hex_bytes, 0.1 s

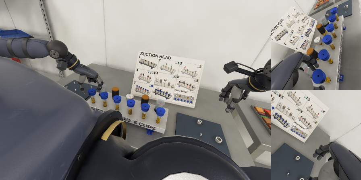R 383 282 371, 0 100 0, 33 0 95, 52, tips 15 13 124, 24 80 126, 6 80 126, -10 40 66, -21 39 60. L -191 355 507, 0 100 -1, -93 -1 -36, 49, tips 15 -15 124, 24 -78 125, 7 -79 126, -10 -41 64, -22 -39 58. Base. Camera 489, 5 55 83, 100 -8 0

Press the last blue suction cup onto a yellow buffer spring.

80080080080080080075F8008008008008008008008008008008008008008008007B584872F8008007B97E0800800800800800800800800800800800800800800800800800800
